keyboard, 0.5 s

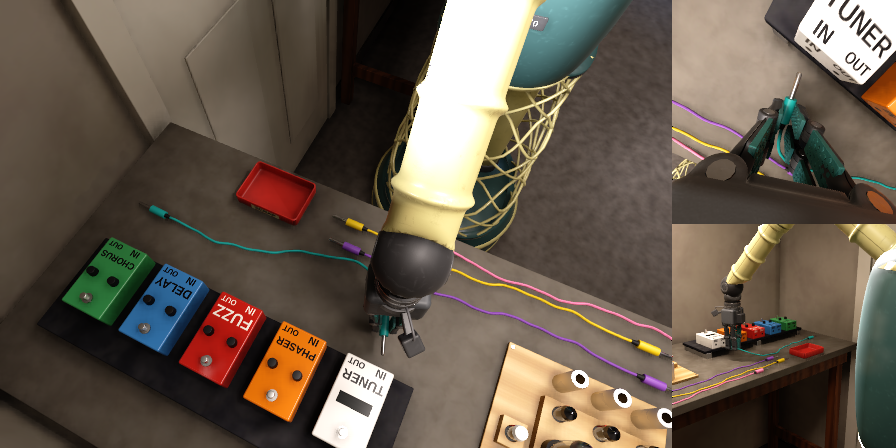R 86 650 174, 0 100 0, -99 0 11, 13. Camera 1575, 1 89 45, 100 -1 0

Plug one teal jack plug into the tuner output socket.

> a12 f1 s4 e16 x13
